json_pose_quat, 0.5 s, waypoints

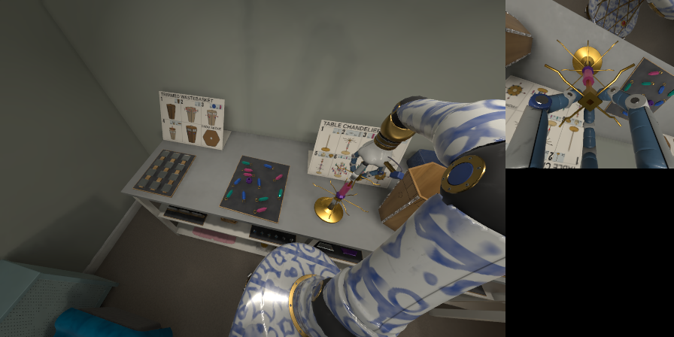R 473 -51 1118, -1 4 -100, -1 100 4, 27, tips 0 -21 145, 19 11 146, -18 10 146. Base. Head 20 52. Camera 11 177 1607, 58 21 -79, 34 -94 0
{"arm": {"position": [0.473, -0.051, 1.118], "rotation": [0.006, 0.003, -1.000, -0.019], "gripper": 0.027, "thumb": [0.000, -0.021, 0.145], "index": [0.019, 0.011, 0.146], "middle": [-0.018, 0.010, 0.146]}, "base": [0.000, 0.000, 0.000], "head": [0.348, 0.908]}

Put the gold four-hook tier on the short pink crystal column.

{"arm": {"position": [0.473, -0.051, 1.106], "gripper": 0.012, "thumb": [0.001, -0.015, 0.143], "index": [0.010, 0.004, 0.142], "middle": [-0.010, 0.006, 0.142]}, "base": [0.000, 0.000, 0.001]}
